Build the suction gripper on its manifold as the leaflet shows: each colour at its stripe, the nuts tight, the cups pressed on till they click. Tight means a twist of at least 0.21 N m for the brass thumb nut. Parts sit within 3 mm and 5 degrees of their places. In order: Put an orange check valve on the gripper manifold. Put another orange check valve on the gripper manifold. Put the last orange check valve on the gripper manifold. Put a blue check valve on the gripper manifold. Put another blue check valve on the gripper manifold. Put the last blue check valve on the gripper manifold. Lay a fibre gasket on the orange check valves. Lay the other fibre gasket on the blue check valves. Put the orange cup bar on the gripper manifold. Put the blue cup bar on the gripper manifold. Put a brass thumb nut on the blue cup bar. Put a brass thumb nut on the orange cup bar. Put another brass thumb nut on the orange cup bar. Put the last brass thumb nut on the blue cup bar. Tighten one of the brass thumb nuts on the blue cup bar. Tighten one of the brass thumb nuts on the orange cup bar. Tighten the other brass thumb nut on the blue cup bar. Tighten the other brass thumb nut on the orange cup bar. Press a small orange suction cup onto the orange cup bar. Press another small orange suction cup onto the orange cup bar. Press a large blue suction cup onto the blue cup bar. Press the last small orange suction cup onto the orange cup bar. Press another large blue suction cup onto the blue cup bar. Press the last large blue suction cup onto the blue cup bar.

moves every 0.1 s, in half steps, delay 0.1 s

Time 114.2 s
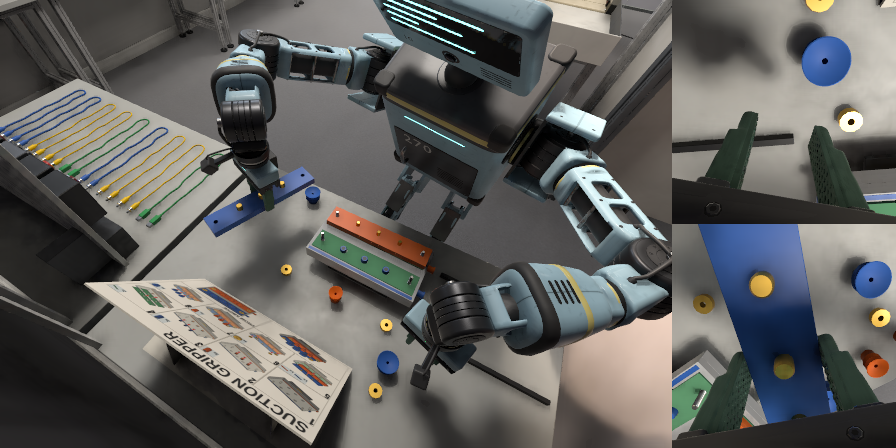C555 R459639365500600500438500578052e454594441 L540657284500600501433500574041e616603299

L435532443499492502500
L447526456497494501500
L465516470497496501500
L479510481
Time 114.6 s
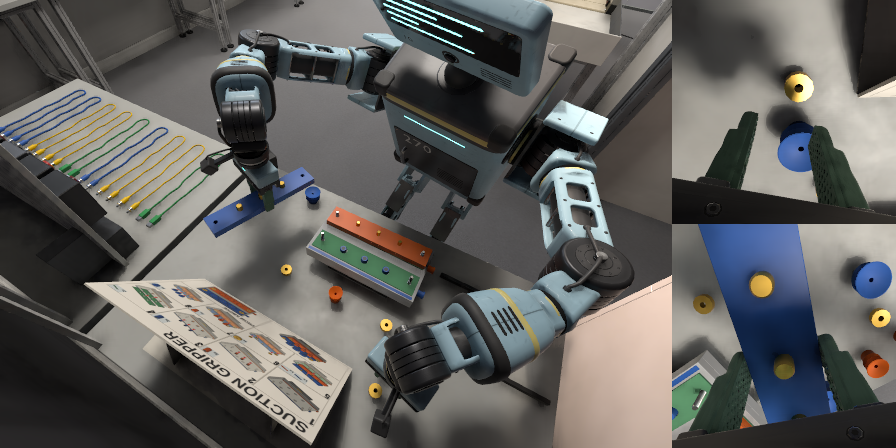C555 R459639365500600500438500578052e454594441 L526664272500600501429500570041e597608303

hold
L498500496
L501498498
hold
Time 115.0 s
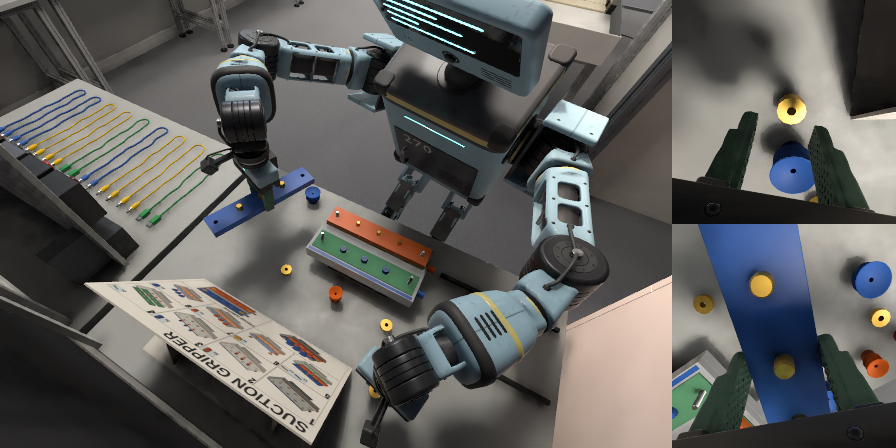C555 R459639365500600500438500578052e454594441 L523666269500600500428500570041e592609305

L500504500
L498520503
L495540508
L493552507
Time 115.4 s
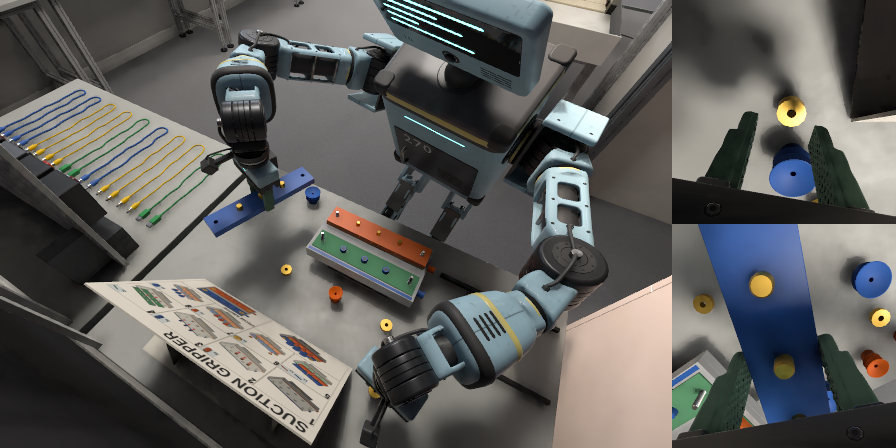C555 R459639365500600500438500578052e454594441 L523669270500600500428500570041e592611305

L495552504
L499538502
L502522501
L500510500
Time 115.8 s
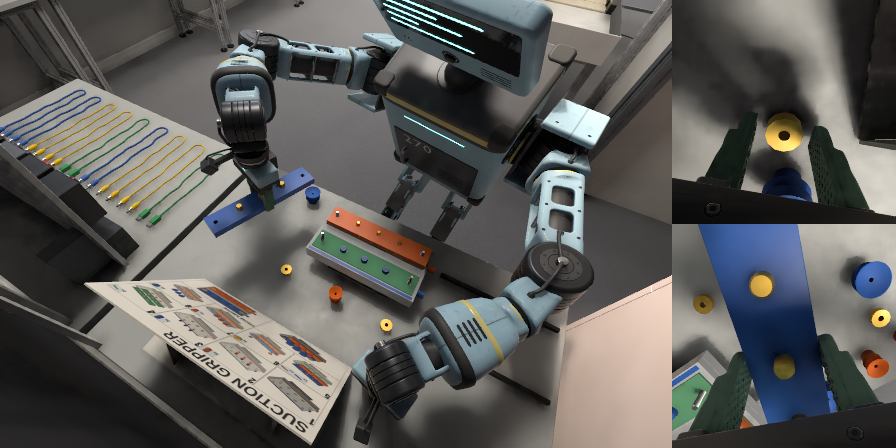C555 R459639365500600500438500578052e454594441 L522678271500600500428500570041e591615305

hold
hold
L502498501500500500475
hold
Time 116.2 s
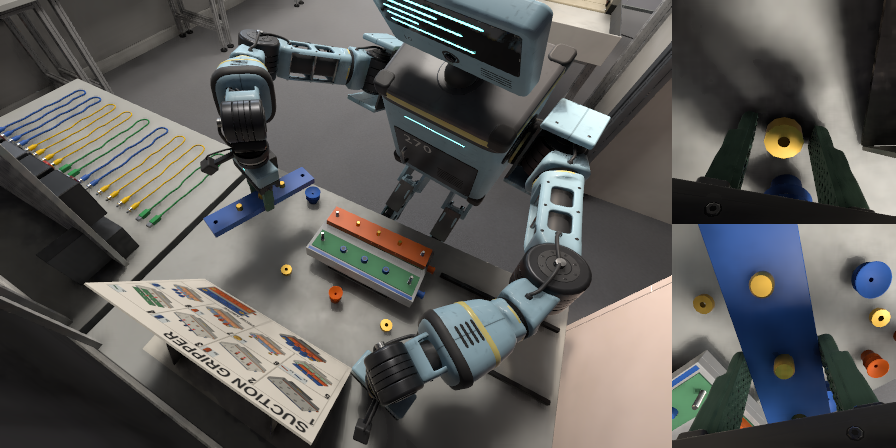C555 R459639365500600500438500578052e454594441 L522679271500600500428500570041e591616305

hold
L500500500
hold
hold
R515498495500508500500
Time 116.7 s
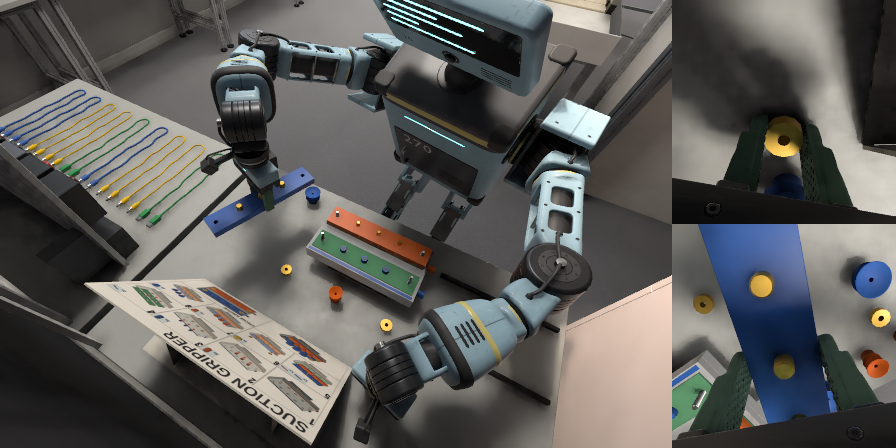C555 R459639365500600500438500578052e454594441 L522679271500600500428500570026e591616305

R530502491500516500500
R548504486500524500500
R560506482500530500500
R567508477499534502500
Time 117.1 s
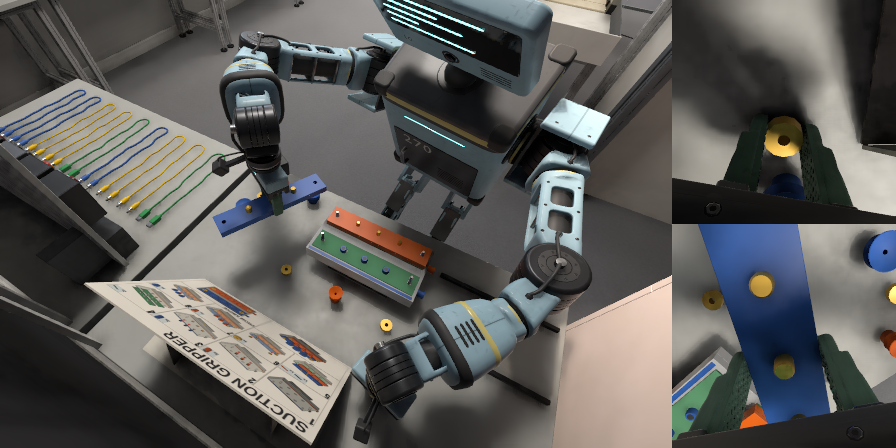C555 R468641362500600501453500588052e455594437 L522679271500600500428500570026e591616305

R571508475497536501500e516488468
R572508478498538499500e519484467
R572506478498538499500
R572510478500536500500
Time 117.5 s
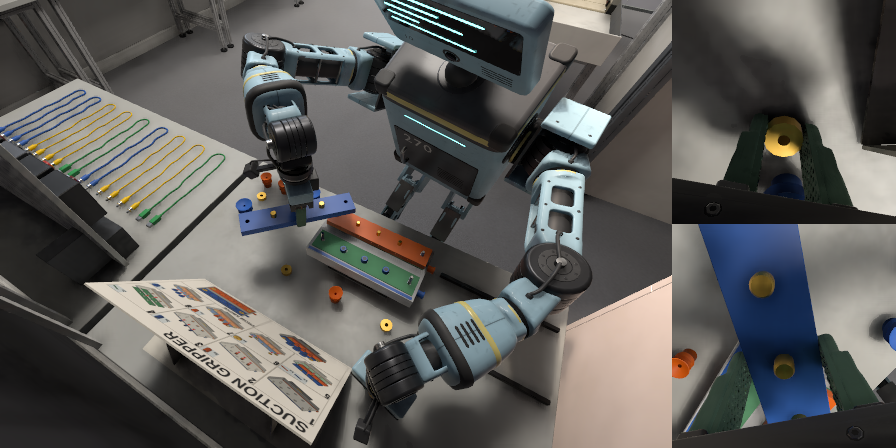C555 R484643356500600500481500598052e459592429 L522679271500600500428500570026e591616305

R570508477500536500500
R570508477500538500500
R573508476498538499500
R573508476497538501500e533488460
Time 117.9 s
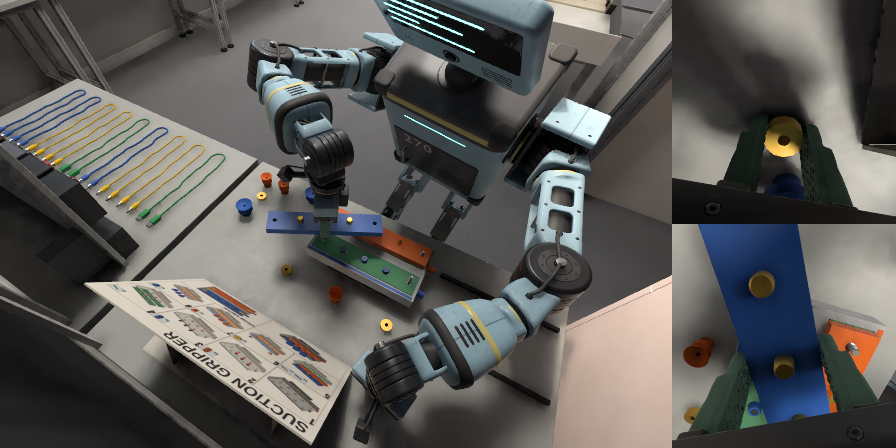C555 R498645352500600500506500600052e464591422 L522679271500600500428500570026e591616305

R572508478499538502500e537488458
R570508477500536500500e539490459
R567508477498536499500e541490460
R558506481498532499500
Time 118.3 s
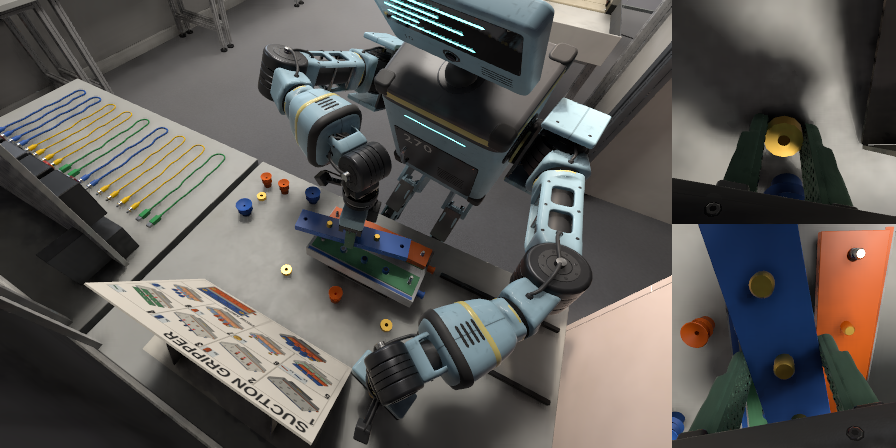C555 R515649346500600500538500593052e474589410 L522679271500600500428500570026e591616305

R546502485498524499500
R531500489500516500500
R518498495500508500500
R508498498
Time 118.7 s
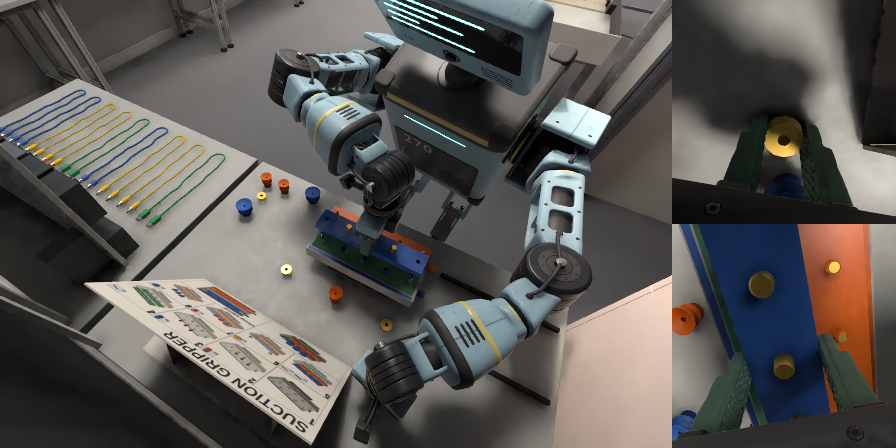C555 R522649343500600501550500587052e478589406 L522679271500600500428500570026e591616305

hold
R500496500500502500500
hold
hold
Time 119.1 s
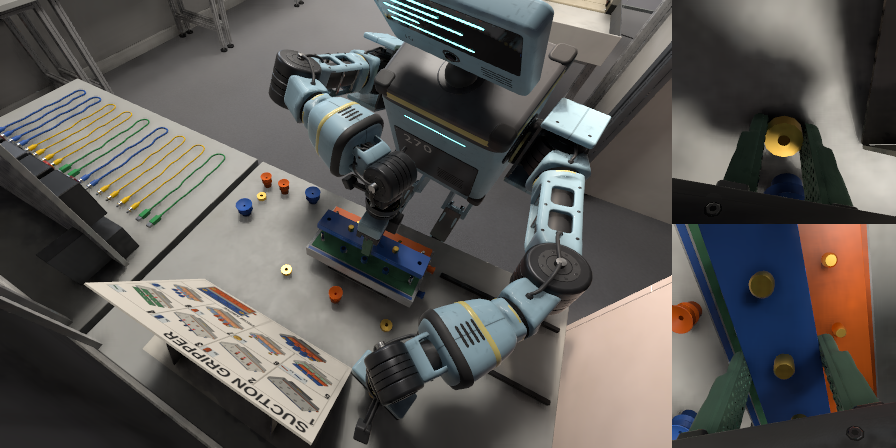C555 R523649343500600500551500586052e479589406 L522679271500600500428500570026e591616305

R494496491
R488498482
R486500477
R486500477498498499500
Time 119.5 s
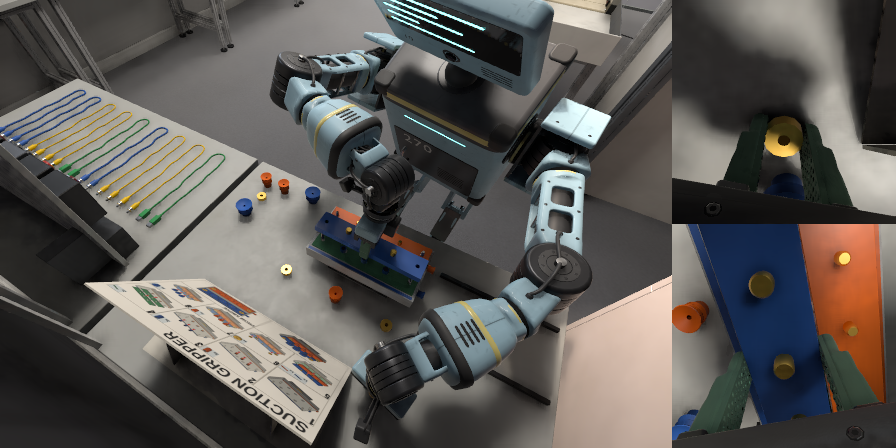C555 R521650340500600500551499586052e479590405 L522679271500600500428500570026e591616305

R491500485
R497502493
R499506497
R500510500
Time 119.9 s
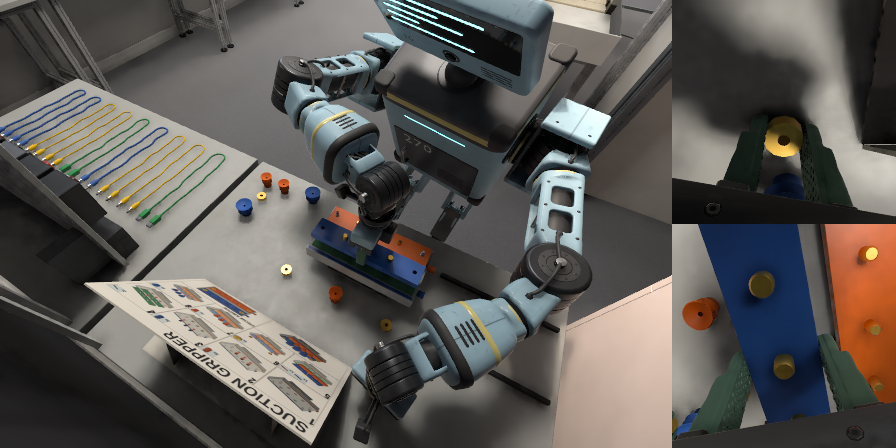C555 R520651337501600500550500587052e480592404 L522679271500600500428500570026e591616305

R500516500
R499522502
R501522503501500498500
R502520501
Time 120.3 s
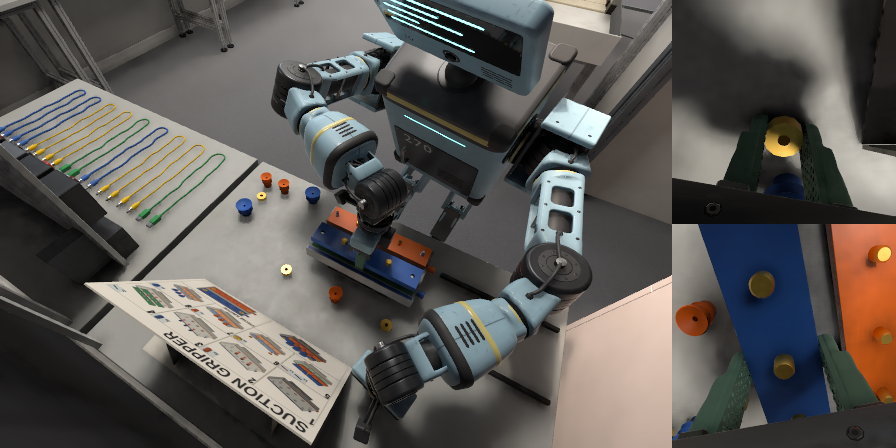C555 R519656337501600500550500586052e479594403 L522679271500600500428500570026e591616305

R502516501
R500510500e502502497
Re503494499
R500498500
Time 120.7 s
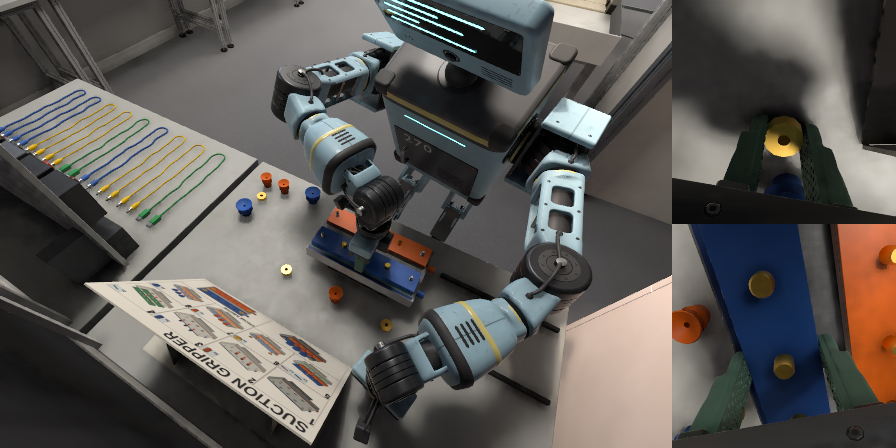C555 R520659337501600500550499586052e479595403 L522679271500600500428500570026e591616305

hold
hold
R500500500500500500514
R500500500500500500510
hold
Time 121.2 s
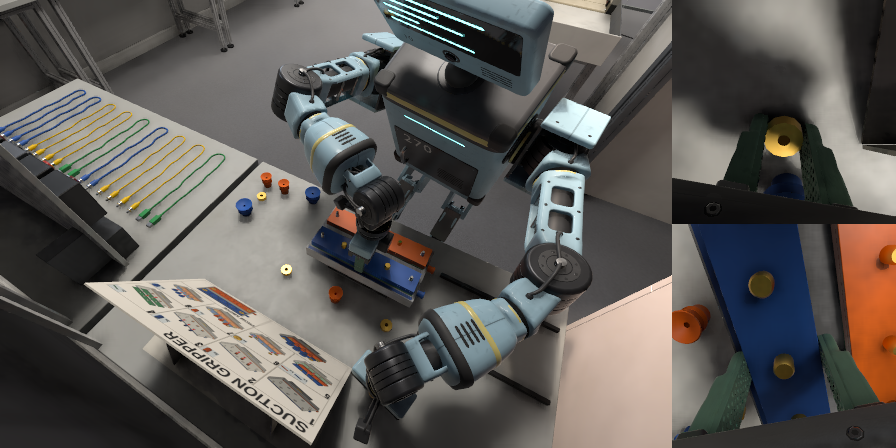C555 R520659337501600500550499586065e479595403 L522679271500600500428500570026e591616305

hold
R499498502 L500496500
R498482503 L500480500
R492464509 L501458503
